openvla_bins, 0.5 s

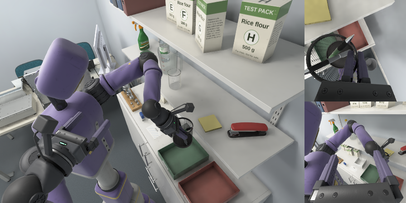R -141 46 424, 38 -62 68, 92 21 -33, 68. L 118 125 683, 68 56 47, -7 69 -72, 7. Camera 1105, -13 -72 -69

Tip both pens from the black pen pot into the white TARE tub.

132 150 149 128 128 128 255 132 150 149 128 128 128 0
